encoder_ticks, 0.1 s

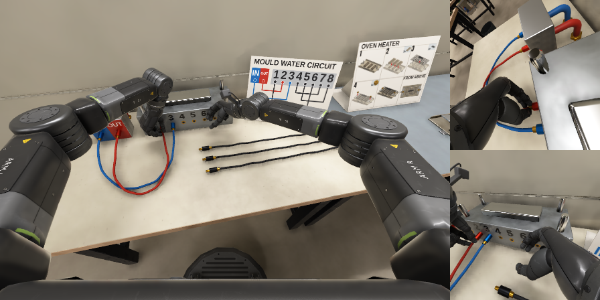R joints 74 19 -92 67 -99 26 -129, 598 57 90, -12 63 -77, 98 19 0, 34, tips 14 23 125, 24 71 125, 6 72 125, -10 40 66, -21 39 60. L joints 79 25 -89 54 -108 99 -30, 576 266 59, 15 -22 -96, 48 -84 27, 3, tips 13 -35 125, 23 -51 125, 7 -55 128, -10 -41 60, -22 -40 55. Torso joints 365. Base. Head 0 52. Camera 70 1 590, 61 0 -79, 0 -100 0
2895,2264,1001,2816,924,2338,580,34,14,23,125,24,71,125,6,72,125,-10,40,66,-21,39,60,2946,2328,1034,2657,819,3172,1701,3,13,-35,125,23,-51,125,7,-55,128,-10,-41,60,-22,-40,55,365,0,0,2048,2048,2641

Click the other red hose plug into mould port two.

2896,2265,1000,2819,921,2338,584,34,15,23,125,24,72,126,6,71,126,-10,40,66,-21,39,60,2944,2328,1033,2658,819,3170,1702,12,15,-32,125,24,-61,125,6,-62,125,-10,-39,64,-20,-38,58,365,0,0,2048,2048,2640
